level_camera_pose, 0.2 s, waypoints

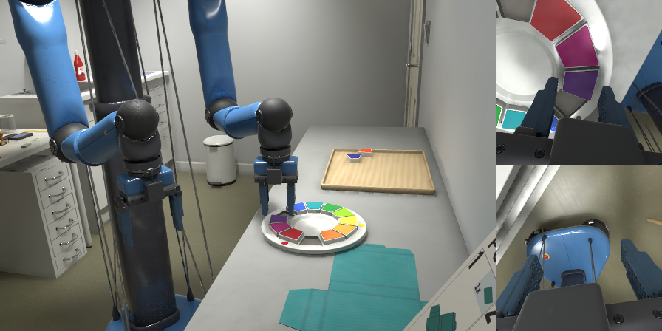R -211 386 767, 0 100 0, -83 0 -55, 94. L 44 425 921, 0 100 0, -98 0 18, 49. Camera 474, -2 32 95, 100 6 0
R447597442500600500417500445094 L511606480500600500402500518049

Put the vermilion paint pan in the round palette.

L511603481500600500402500518052
